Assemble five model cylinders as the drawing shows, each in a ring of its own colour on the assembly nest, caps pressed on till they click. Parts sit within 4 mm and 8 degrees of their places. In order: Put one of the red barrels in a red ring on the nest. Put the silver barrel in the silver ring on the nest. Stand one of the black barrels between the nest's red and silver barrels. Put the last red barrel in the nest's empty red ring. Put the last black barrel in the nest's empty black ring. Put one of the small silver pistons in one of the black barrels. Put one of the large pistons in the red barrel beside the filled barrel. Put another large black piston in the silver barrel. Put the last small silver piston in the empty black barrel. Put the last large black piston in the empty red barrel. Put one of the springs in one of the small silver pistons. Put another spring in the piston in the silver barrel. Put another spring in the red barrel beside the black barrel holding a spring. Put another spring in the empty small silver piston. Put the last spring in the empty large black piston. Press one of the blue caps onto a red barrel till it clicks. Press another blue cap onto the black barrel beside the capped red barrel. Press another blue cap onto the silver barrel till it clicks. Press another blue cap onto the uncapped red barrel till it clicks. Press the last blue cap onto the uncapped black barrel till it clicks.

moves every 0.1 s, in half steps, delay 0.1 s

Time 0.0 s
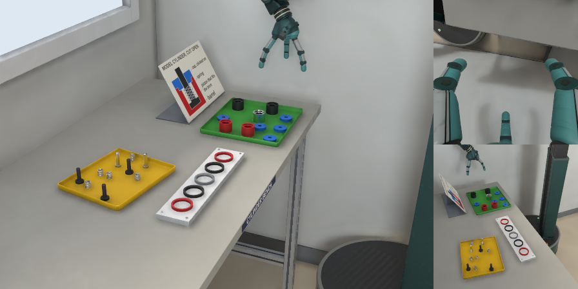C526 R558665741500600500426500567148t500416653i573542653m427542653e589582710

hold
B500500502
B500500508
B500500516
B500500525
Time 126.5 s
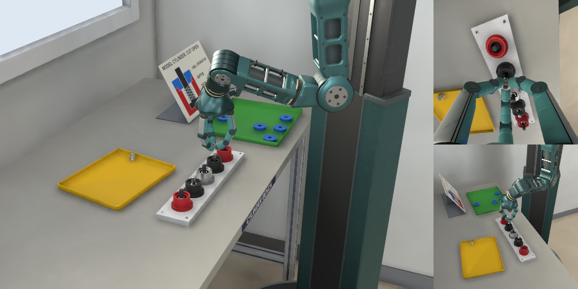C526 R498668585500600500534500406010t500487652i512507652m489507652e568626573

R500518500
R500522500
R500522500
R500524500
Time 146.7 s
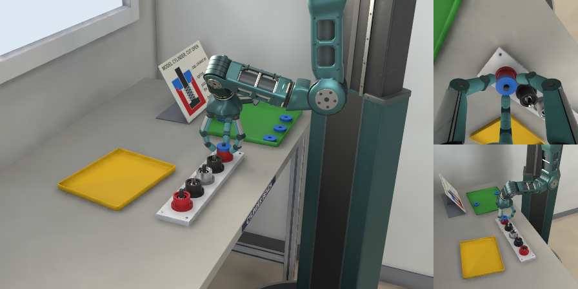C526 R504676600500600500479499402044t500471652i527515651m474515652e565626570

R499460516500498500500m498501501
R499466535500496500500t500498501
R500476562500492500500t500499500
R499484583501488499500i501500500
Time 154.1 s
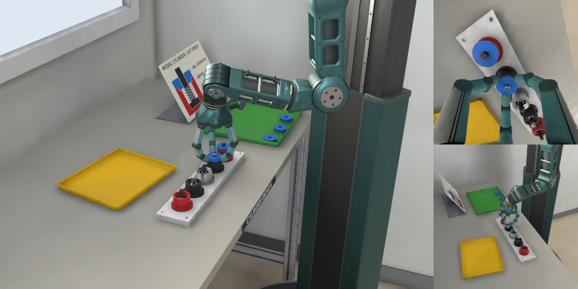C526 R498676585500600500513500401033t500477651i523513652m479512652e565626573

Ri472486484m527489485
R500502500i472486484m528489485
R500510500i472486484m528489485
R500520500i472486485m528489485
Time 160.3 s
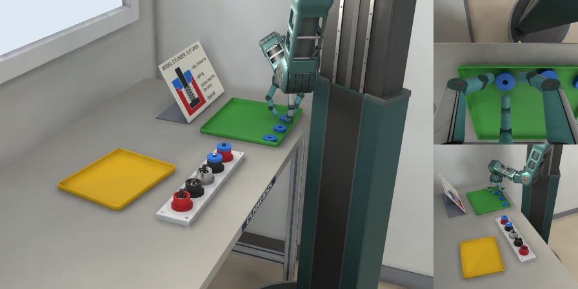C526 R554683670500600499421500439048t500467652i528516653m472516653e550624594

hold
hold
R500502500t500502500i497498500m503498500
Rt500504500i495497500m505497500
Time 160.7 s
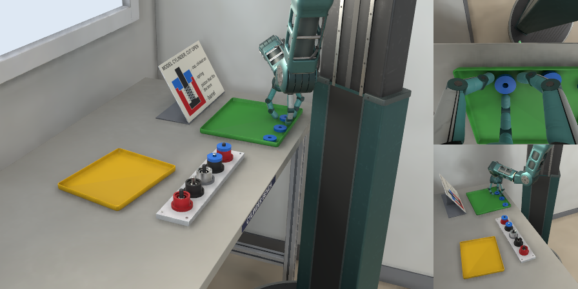C526 R554685670500600500421500439048t500467652i528516653m472516653e550624594

Rt500504500
Rt500504500i495497500m505497500
Rt500504500i495497500m505497500
Rt500504500i495497500
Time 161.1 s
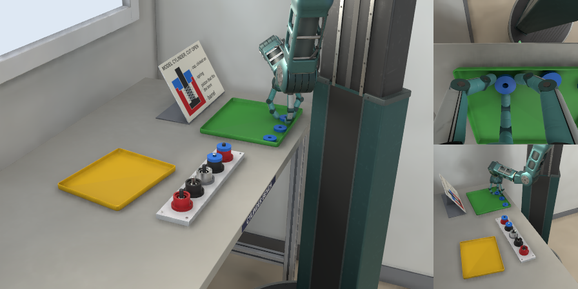C526 R554685670500600500421500439038t500472652i523513653m477513653e550624594

R500504500t500501500i498499499m502499499
R500504500t500508497i488493495m511493495
Rt500516493i478488488m521488488
Rt500522490i473484484m527485484
R500498500t500521490
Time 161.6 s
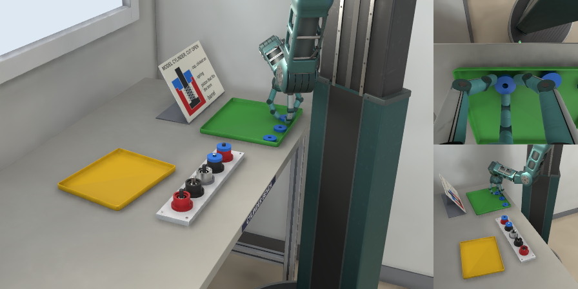C526 R554685670500600500421500439033t500474652i521512652m480512652e550624594

R500480500
R497462497500498500500
R489458480500492500500
R476466459500486500500
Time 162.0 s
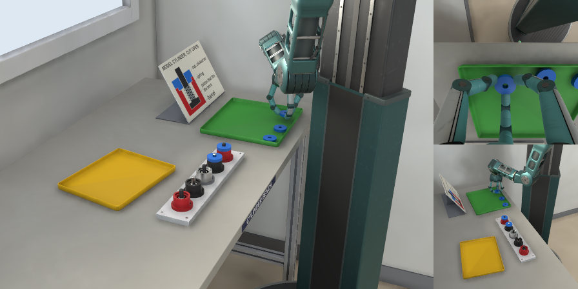C526 R553680670500600500421500438033t500474652i521512652m480512652e550624594

R462470436500478500500
R453472422500472500500
R449474413500470500500
R446478410499468501500
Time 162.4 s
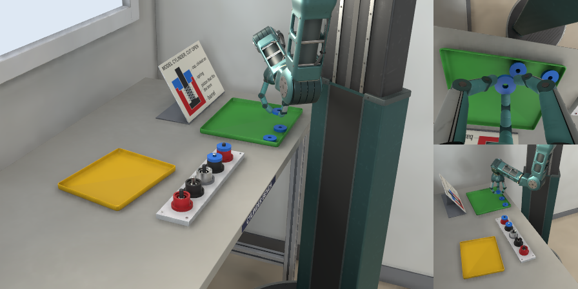C526 R545674656501600501433501426033t500474652i521512652m480512652e550627582

R445480408499466501500
R445480408499466501500
R445482408499468501500
R445482408499468501500
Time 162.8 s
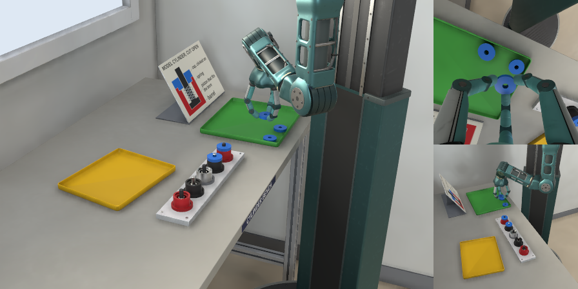C526 R533670637501600501452501412033t500474652i521512652m480512652e556627567

R445484408499468501500
R445484408497466500500
R442486408497466500500
R442488408499468501500
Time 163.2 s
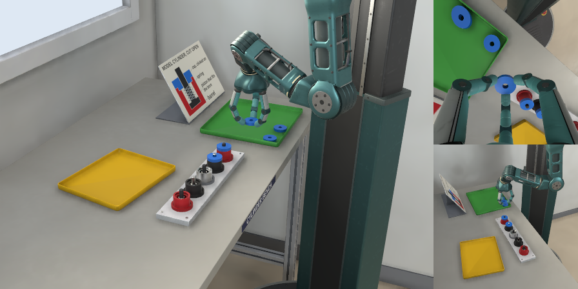C526 R522666618501600501474501403033t500474652i521512652m480512652e566625561

R443492407497468503500
R443494407496466501500
R442500405497466500500
R440504407499468501500
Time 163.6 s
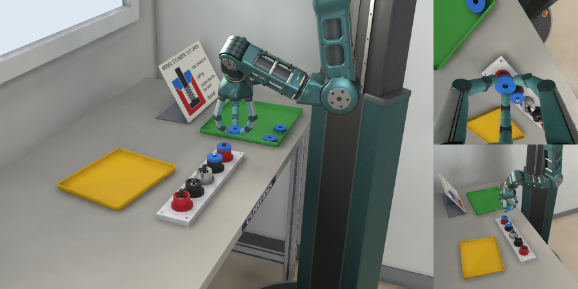C526 R510664599501600501498501400033t500474652i521512652m480512652e572625567

R440506407499468501500
R442508408497468500500
R447510414497470500500
R453512425497474500500
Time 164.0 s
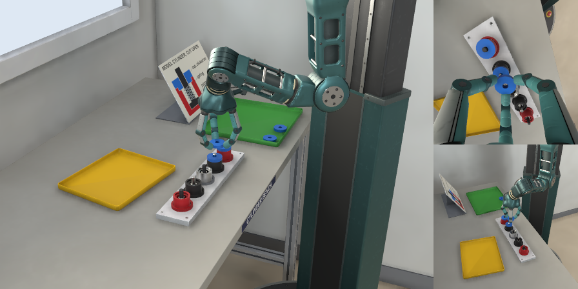C526 R498665580501600501521501402033t500474652i521512652m480512652e565626574

R464514445497480500500
R476516462497486500500
R487510482
hold
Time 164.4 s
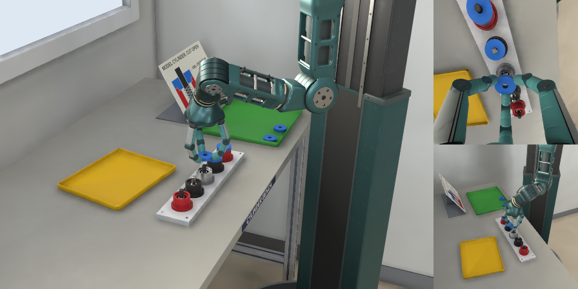C526 R492668569501600501534500406033t500474652i521512652m480512652e558627574

R500500500499500501500
hold
R500502500
R500510500
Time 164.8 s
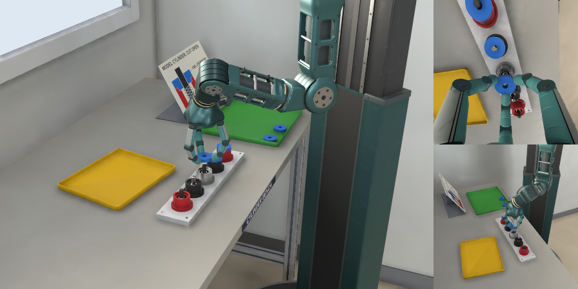C526 R492668569500600500534500406033t500474652i521512652m480512652e558627574

R500518500
R500526500
R500528500
R500526500
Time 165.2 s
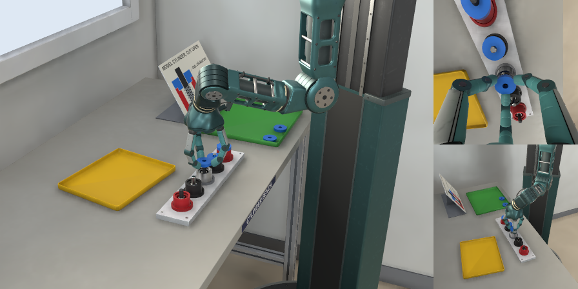C526 R492673569500600500534500406033t500474652i521512652m480512652e558627574

R500520500
R500512500
hold
hold
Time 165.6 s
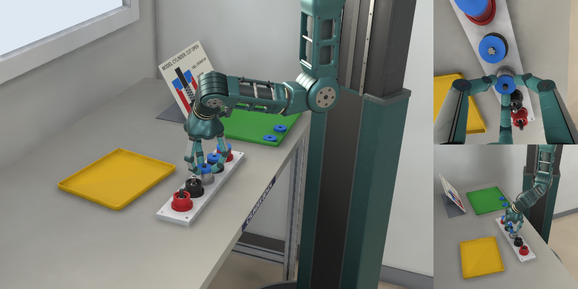C526 R492676569500600500534500406033t500474652i521512652m480512652e559627574

R500512500
R500520500
R500522500
R500524500
hold
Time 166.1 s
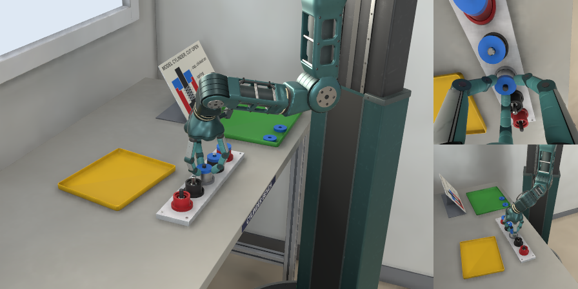C526 R492677569499600500534500406032t500475651i521512651m480512651e559627574

hold
R500510500
R500500500
R500494500
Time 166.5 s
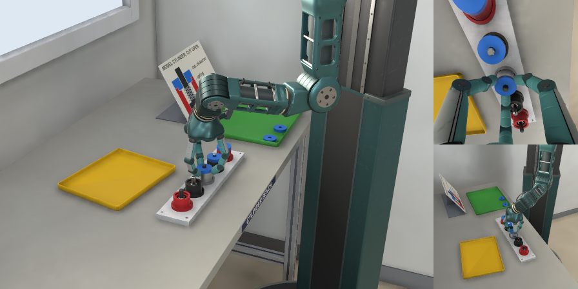C526 R492677569500600500534500406032t500475651i521512652m480512651e559627574

R500490500
hold
hold
hold
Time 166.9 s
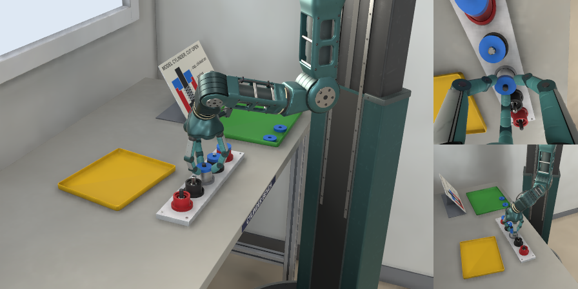C526 R492676569500600500534500406032t500475651i521512652m480512651e559627574

hold
R499504499
R500508500
R500506500
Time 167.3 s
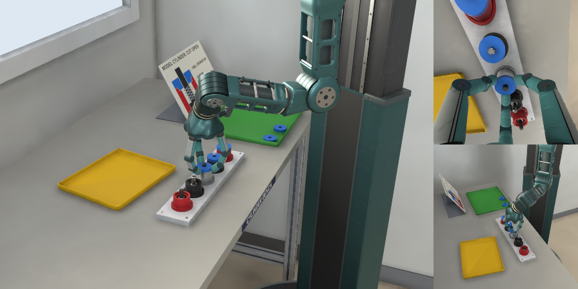C526 R492676569500600500534500406032t500475651i521512652m480512651e559627574

hold
hold
Rt500510496i486492494m514492494
R500498500t500501500i499500500m501500500
Rt500499500i501500500m499500500
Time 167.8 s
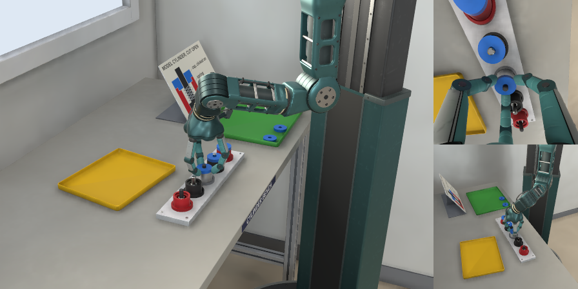C526 R492677569500600500534500406033t500474651i521512652m480512652e559627574

Rt500499500i501501500m499501500
Rt500498499i501501499m499501499
Rt500498499i502501499m498501499
Rt500496499i503502499m497502499
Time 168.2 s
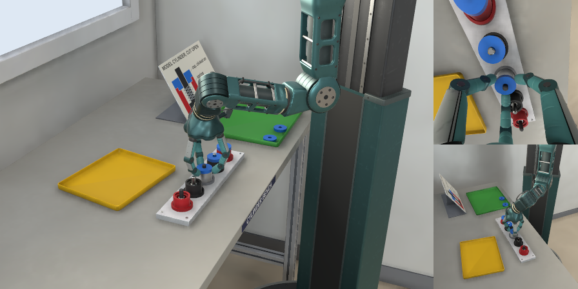C526 R492677569500600500534500406038t500471652i524514652m478513652e559627574

Rt500498500
R500496500t500499501i503502501m496502501
R500480500t500499501m497502501
R500464500t500499501i502501501m497502501
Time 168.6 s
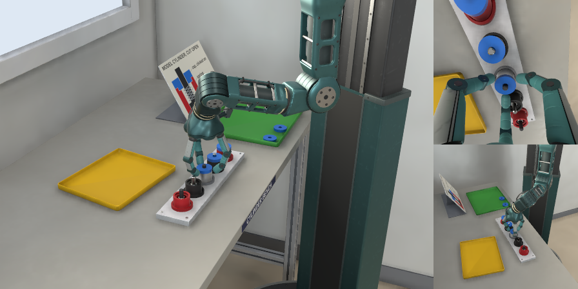C526 R492676569500600500534500406045t500469652i527515652m474515652e559627574

R500472500
hold
Rt500499500
R500500500
R501496501t500502500i498499500m502499500
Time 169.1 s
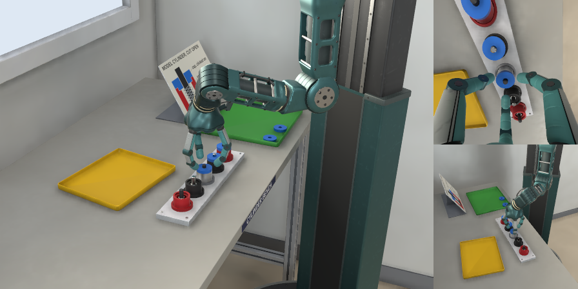C526 R492672569500600500534500406048t500468652i528516652m472516652e559627574

R506486508500502500500t500508500i493496500m507496500
R514474520500504500500t500511500i490494500m510494500
R528472539500506500500t500511500i489494500m510494500
R543476559500508500500t500511500i489494500m510494500
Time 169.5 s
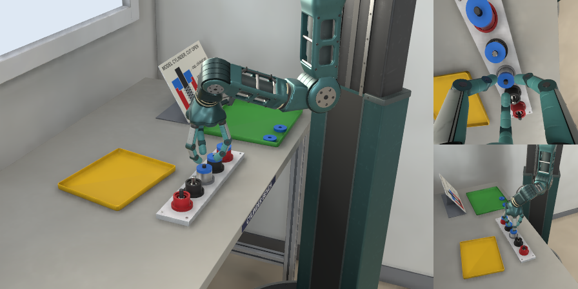C526 R493668572500600500532500405033t500476652i521512653m479512652e560627574

R555482575500512500500t500502499i496498498m504498498
R563488582500514500500t500509496i488493494m512493494
R564494586503516500500t500503500i498499500m503498500
R564498589503514500500t500506498i493496497m507496497
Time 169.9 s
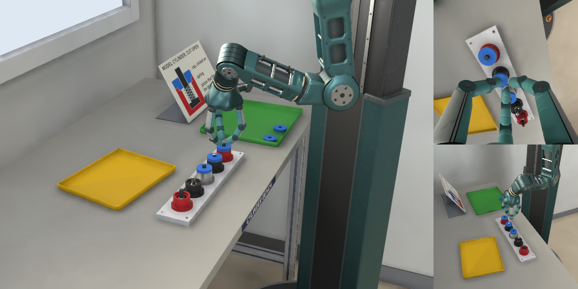C526 R505664588500600499524499403011t500485650i511506650m489507649e571625574

R564506589501514499500t500510495i487493492m512493493
R564512586501514499500t500499502i502501502m498501502
R563518587503512500500t500501500i497498499m502499499
R563520587503512500500t500494504i506503504m494503504
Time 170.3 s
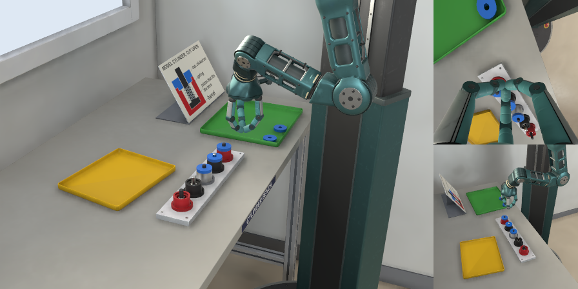C526 R519666606500600499514499401003t500489650i508504649m492505649e579622561

R563522587503514500500t500500501i499500500m500500501
R561524586503514500500t500497502i505503503m496502503
R555526578503512500500
R548528568501510499500
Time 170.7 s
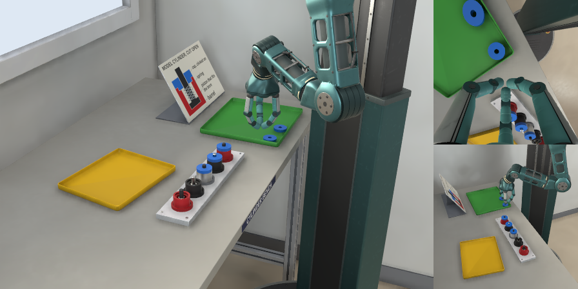C526 R532670623499600499504499400008t500487652i510506651m490506651e568623550

R536528549501508499500
R523524534
R510514516
hold
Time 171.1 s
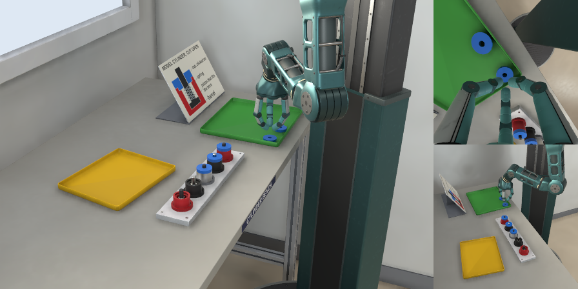C526 R538676632500600499500499400012t500485652i512507652m488507652e560625552

hold
R500518500
R500534500
R500536500
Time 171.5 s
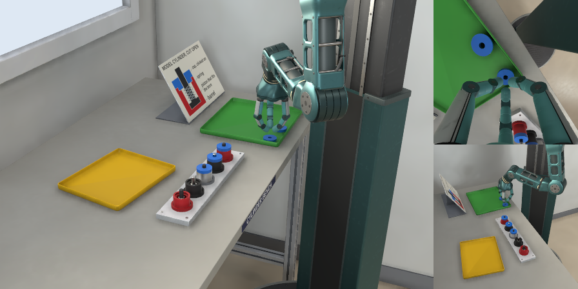C526 R539678632500600500500500400012t500485652i512507652m488507652e560625553

R500526500
R499514504
R496506510
R492504525
